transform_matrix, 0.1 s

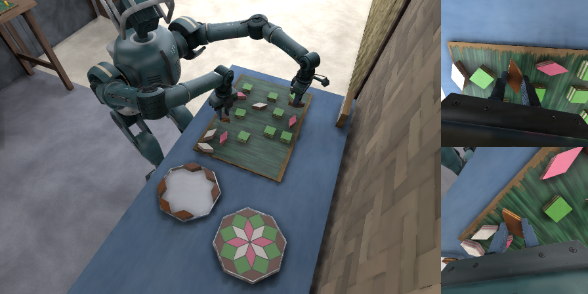R 382 59 71, 0 0 -100, 28 96 0, 28. L 588 332 70, 0 0 -100, 8 -100 0, 28. Base. Camera 869 -564 902, -38 47 -80, 78 63 0
right matrix: -0.960 0.279 0.001 0.382 0.279 0.960 -0.002 0.059 -0.001 -0.001 -1.000 0.071; gripper: 0.028
left matrix: 0.997 0.076 0.000 0.588 0.076 -0.997 0.002 0.332 0.000 -0.002 -1.000 0.070; gripper: 0.028
base: 0.000 0.000 0.000

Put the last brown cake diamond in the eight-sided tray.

right matrix: -0.846 0.533 0.000 0.385 0.533 0.846 -0.002 0.062 -0.001 -0.001 -1.000 0.074; gripper: 0.022
left matrix: 0.931 0.364 0.000 0.586 0.364 -0.931 0.002 0.293 0.000 -0.002 -1.000 0.073; gripper: 0.022
